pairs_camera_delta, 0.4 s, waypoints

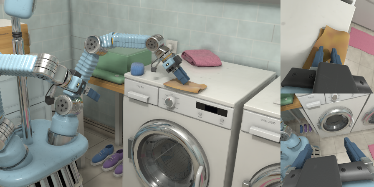R -201 1 1256, 45 38 81, 80 24 -55, 94. L 210 -63 1575, 63 78 1, -39 33 -86, 24. Camera 545, 3 -93 -37

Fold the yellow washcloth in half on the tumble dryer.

R: position x=+0 y=+0 z=+0 | L: position x=+0 y=+2 z=+1
